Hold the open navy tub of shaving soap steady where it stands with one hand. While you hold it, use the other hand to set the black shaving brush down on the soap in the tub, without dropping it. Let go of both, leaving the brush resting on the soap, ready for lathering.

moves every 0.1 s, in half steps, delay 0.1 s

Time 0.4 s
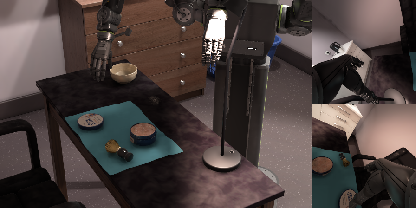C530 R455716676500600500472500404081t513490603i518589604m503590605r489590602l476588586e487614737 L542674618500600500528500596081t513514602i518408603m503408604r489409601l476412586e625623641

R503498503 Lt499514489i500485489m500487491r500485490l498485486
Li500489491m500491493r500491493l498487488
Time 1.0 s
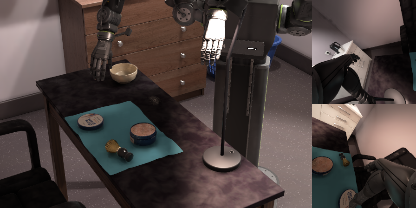C530 R455716676500600500472500404081t513490603i518589604m503590605r489590602l476588586e487614737 L542674618500600500528500596081t513531589i518390590m503389591r489390589l475398574e625623641

Ri501500500r500491501l500498501
Rm501500500r500464495l502480506
Ri502500500m502500500r502447472l505455497
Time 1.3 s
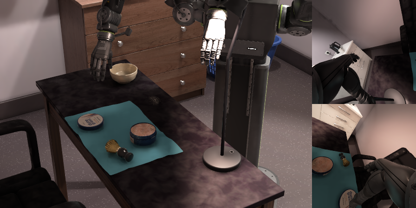C530 R455716676500600500472500404081t513490603i518589604m503590605r489588603l476587586e487614737 L542674618500600500528500596081t513531589i518390590m503389591r489389588l475397573e625623641

Rr502458456l506449473
Rr502482464l503470461
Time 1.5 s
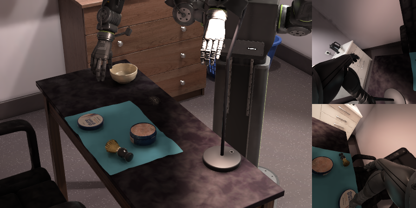C530 R455716676500600500472500404081t513490603i519589604m504590605r490551595l479564591e487614737 L542674618500600500528500596081t513531589i518390590m503389591r489389588l474397572e625623641

Rl502491469
Rl500500489
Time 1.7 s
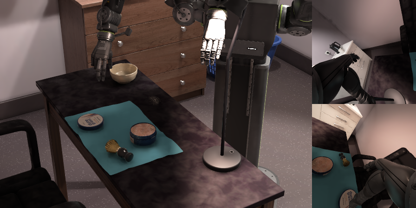C530 R455716676500600500472500404081t513490603i520589604m505590605r491533563l482532564e487614737 L542674618500600500528500596081t513531589i518390590m503389591r489389588l474397572e625623641

Ri500499500r500500496l500500496 L501500503
R507510492497502501500t500506501i500491501m500494500 L490514518501502504500e491492510
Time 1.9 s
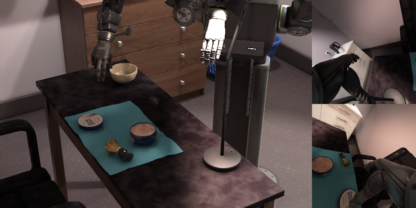C530 R455716676500600500472500404081t513489603i520589604m505590605r491533559l482532552e487614737 L542674618500600500528500596081t513531589i518390590m503389591r489389588l474397572e625623641

R513526477497504501500t500511501i500486501m500488500 L475534540505504512500e481490513
R521544460496506501500t500512501i500488500m500488500 L458558560507506517500e472496508
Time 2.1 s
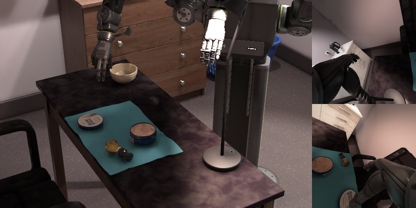C530 R455716676500600500472500404081t513491604i520585605m505588605r491533556l482533551e486615738 L542675619500600500528500596081t513531589i518390590m503389591r489389588l474397572e625622641

R523552446494508500500i500495500m500490500 L448574572510506522500e466518489
R525554434494510500500t500505500i500498500m500495500 L444586573511508524500
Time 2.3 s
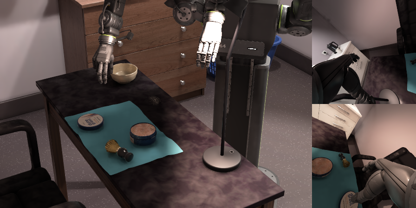C530 R456720673500600499471499404065t513500605i520575605m505579605r492533556l482533550e481621742 L538679623495600502529499596081t513531589i518390590m503389591r489389588l474397572e623622643

R521552427493510502500t500504500i500497500m500498500 L445592571513508525500
R518550422495512503500t500514500i500492500m500494499r500501498l501501498 L444598564513510527500
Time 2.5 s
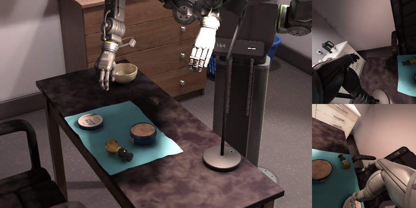C530 R458725668500600497468497405059t513503605i520574605m505574605r492533556l482533550e472631746 L533686630489599505531499595081t513531589i518390590m503389591r489389588l474397572e619624641

R515546419495512503500t500504500i500498500m500498500r500501500l501500500 L446602561515510528500
R513544418496512501500t500498500i500502500m500501500 L445604556515510528500
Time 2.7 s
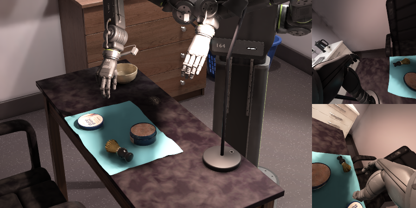C530 R460729661500600496465496406052t513507605i520571605m505573605r492534555l482533550e465643746 L528694636482598509534498594081t513531589i518390590m503389591r489389588l474397572e615627639

R511542418496512499500i500504500r500500501 L446608552515510528500e447588463
R509540417496512499500m500501500 L448612547514510529500e455626448
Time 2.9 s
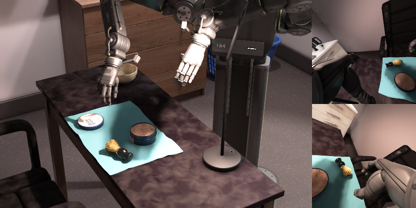C530 R461733654499600495462495408050t513509605i520571605m505572605r492534555l482533550e460654743 L522703640474596514537497593081t513531589i518390590m503389591r489389588l474397572e610633637

R508540421499512497500 L447614542515510532500e469670438
R514544423501512496500 L448616534515508534500e482694444
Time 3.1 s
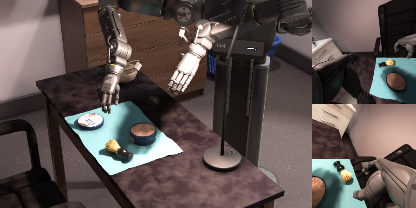C530 R461737646500600494459495409054t513506605i520573605m505573605r492534556l482533550e457670741 L517713645468593519540496591081t513531589i518390590m503389591r489389588l474397572e606641633

R522546421503512497500 L447616528516508536500e488698463
R534548423505510497500 L447618521517510539500e499698483
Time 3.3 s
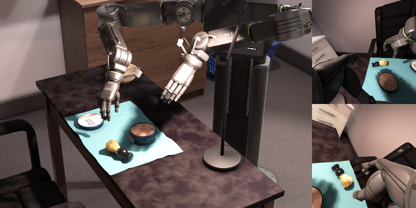C530 R461740640501600495455496411055t513506605i520573605m505573605r492534556l482533550e458691738 L512722648460588524543495590081t513531589i518390590m503389591r489389588l474397572e604657628

R541550427505510497500 L447618515517510539500e508690500
R547552435505510497500 L450614506519510541500e516678515
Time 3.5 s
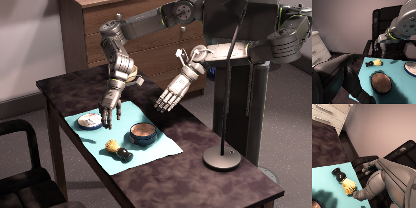C530 R464745633502600496452498412055t513506605i520573605m505573605r492534556l482533550e461704730 L507732650452582530546495588081t513531589i518390590m503389591r489389588l474397572e604673625

R549554444505508497500 L453604498518510543500e521658527
R550550453505508497500 L459588489518512543500
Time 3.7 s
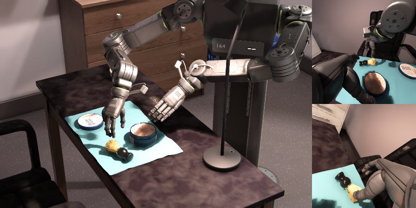C530 R467749627503600498450500414055t513506605i520573605m505573605r492534556l482533550e464712723 L502742652444574536550496587081t513531589i518390590m503389591r489389588l474397572e604688626

R547546462505506497500 L465570483519512541500
R537534476 L476548482515508534500
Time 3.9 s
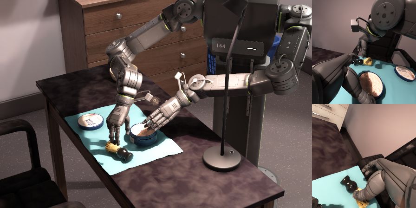C530 R472754623504600500448502415055t513506605i520573605m505573605r492534556l482533550e468717717 L497749651436565542553497584081t513531589i518390590m503389591r489389588l474397572e606700629

R523518488 L490528486
hold
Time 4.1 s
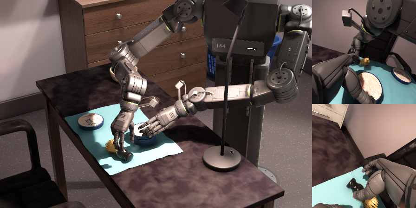C530 R475757620505600501446504416055t513506605i520573605m505573605r492534556l482533550e470720714 L494754650432555548557499582081t513531589i518390590m503389591r489389588l474397572e608710632

R504500501500500500500
hold
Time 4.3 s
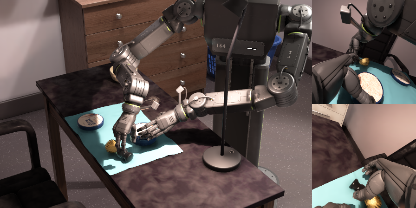C530 R476758620505600501446504416055t513506605i520573605m505573605r492534556l482533550e471721713 L494755649430552549557500582081t513531589i518390590m503389591r489389588l474397572e609713634

R502498501 L503500499500500500500
hold
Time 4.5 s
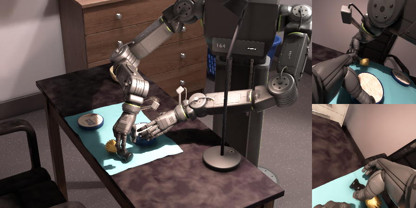C530 R476758620505600501446504416055t513506605i520573605m505573605r492534556l482533550e471721713 L493755649430552549557500582081t513531589i518390590m503389591r489389588l474397572e609713634

hold
hold
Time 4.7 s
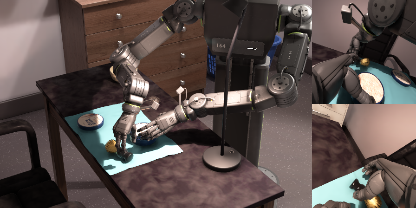C530 R476758620505600502446504416055t513506605i520573605m505573605r492534556l482533550e471721713 L494755649430552549557500582081t513531589i518390590m503389591r489389588l474397572e609713634

hold
L503496503
R503496503 L505496504
hold
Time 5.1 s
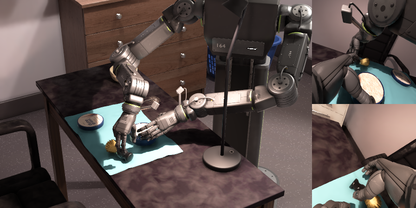C530 R476758620505600501446504416055t513506605i520573605m505573605r492534556l482533550e471721713 L494755649430552549557500582081t513531589i518390590m503389591r489389588l474397572e609713634

hold
hold
